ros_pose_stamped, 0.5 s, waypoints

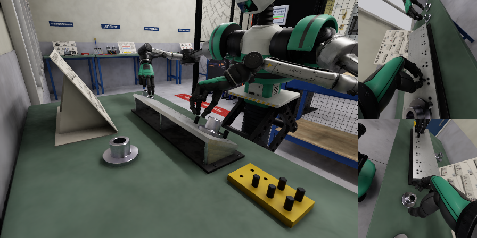R 429 -343 65, -1 0 -100, 40 92 0, 58, tips 15 10 124, 24 83 126, 7 83 125, -10 40 66, -22 39 59. L 453 83 85, 43 0 -90, -31 94 -15, 12, tips 15 -33 125, 24 -56 125, 6 -62 126, -10 -42 59, -22 -41 54. Base. Camera 849 532 307, -52 -76 -38, -83 56 1
right_pose: {position: {x: 0.4293, y: -0.3433, z: 0.0648}, orientation: {x: -0.204, y: -0.979, z: 0.000, w: 0.007}}
right_gripper: {position: 0.0584}
right_thumb: {thumb_x: 0.0154, thumb_y: 0.0098, thumb_z: 0.1244}
right_index: {index_x: 0.0238, index_y: 0.0831, index_z: 0.1256}
right_middle: {middle_x: 0.0066, middle_y: 0.0831, middle_z: 0.1251}
right_ring: {ring_x: -0.0102, ring_y: 0.0400, ring_z: 0.0657}
right_little: {little_x: -0.0217, little_y: 0.0388, little_z: 0.0594}
left_pose: {position: {x: 0.4528, y: 0.0830, z: 0.0854}, orientation: {x: -0.169, y: 0.961, z: -0.039, w: 0.216}}
left_gripper: {position: 0.0116}
left_thumb: {thumb_x: 0.0146, thumb_y: -0.0328, thumb_z: 0.1248}
left_index: {index_x: 0.0242, index_y: -0.0564, index_z: 0.1255}
left_middle: {middle_x: 0.0059, middle_y: -0.0623, middle_z: 0.1259}
left_ring: {ring_x: -0.0098, ring_y: -0.0422, ring_z: 0.0592}
left_little: {little_x: -0.0217, little_y: -0.0408, little_z: 0.0538}
base: {forward: 0.0000, left: 0.0000, turn_left: 0.000}

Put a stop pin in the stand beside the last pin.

right_pose: {position: {x: 0.4291, y: -0.3433, z: 0.0650}, orientation: {x: -0.204, y: -0.979, z: 0.000, w: 0.006}}
right_gripper: {position: 0.0589}
right_thumb: {thumb_x: 0.0155, thumb_y: 0.0098, thumb_z: 0.1244}
right_index: {index_x: 0.0238, index_y: 0.0825, index_z: 0.1256}
right_middle: {middle_x: 0.0066, middle_y: 0.0838, middle_z: 0.1250}
right_ring: {ring_x: -0.0103, ring_y: 0.0402, ring_z: 0.0653}
right_little: {little_x: -0.0212, little_y: 0.0393, little_z: 0.0590}
left_pose: {position: {x: 0.4594, y: 0.1684, z: 0.1407}, orientation: {x: -0.193, y: 0.969, z: -0.028, w: 0.149}}
left_gripper: {position: 0.0203}
left_thumb: {thumb_x: 0.0147, thumb_y: -0.0285, thumb_z: 0.1248}
left_index: {index_x: 0.0242, index_y: -0.0644, index_z: 0.1255}
left_middle: {middle_x: 0.0059, middle_y: -0.0643, middle_z: 0.1259}
left_ring: {ring_x: -0.0097, ring_y: -0.0403, ring_z: 0.0656}
left_little: {little_x: -0.0206, little_y: -0.0392, little_z: 0.0585}
base: {forward: -0.0002, left: -0.0002, turn_left: 0.000}
